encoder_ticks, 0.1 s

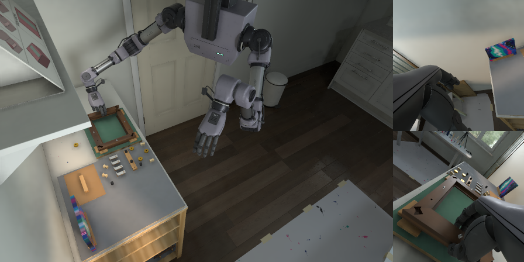R joints 2 48 60 92 -73 -96, 342 -547 60, 0 3 -100, 49 87 3, 26, tips 15 25 124, 22 66 125, 5 66 125, -12 42 56, -28 40 52. L joints 35 16 118 -162 115 -172, 520 209 436, 0 0 -100, -100 0 0, 96, tips 15 12 123, 26 -105 124, 5 -106 125, -16 -106 122, -40 -102 103. Torso joints 709. Base. Camera 1091 416 1142, -62 -27 -73, -47 88 8
2067,2596,2734,3094,1219,959,26,15,25,124,22,66,125,5,66,125,-12,42,56,-28,40,52,2446,2233,3395,204,3358,96,96,15,12,123,26,-105,124,5,-106,125,-16,-106,122,-40,-102,103,709,0,0,2048

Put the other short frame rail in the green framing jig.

2074,2585,2725,3083,1221,955,11,20,62,108,20,45,118,5,47,117,-11,41,57,-27,39,52,2446,2232,3395,204,3358,96,96,15,12,123,26,-105,124,5,-106,125,-16,-106,122,-40,-102,103,709,0,0,2048
